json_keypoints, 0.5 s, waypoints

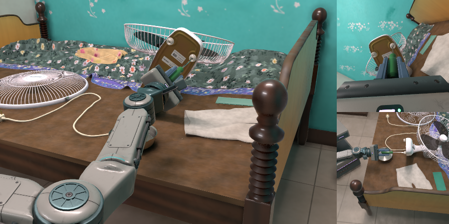R 729 269 710, 68 72 12, 48 -32 -81, 20. Camera 390 -649 1007, 30 87 -39, 94 -33 -2
{"arm": {"points": [647.7, 182.1, 695.8, 719.7, 275.3, 726.2, 738.9, 262.5, 693.7]}}

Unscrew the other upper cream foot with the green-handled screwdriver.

{"arm": {"points": [641.3, 189.9, 697.6, 717.9, 282.2, 708.5, 731.8, 268.1, 711.3]}}
